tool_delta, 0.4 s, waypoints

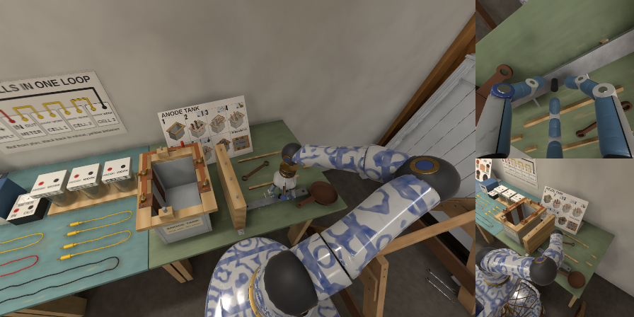R 184 720 446, 0 100 1, -73 0 68, 35, tips 0 -26 147, 22 13 147, -22 13 147. Base. Camera 774, 0 74 67, 100 0 0

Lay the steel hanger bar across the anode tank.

R500500515500500500501i500500500m500500500 B500500500
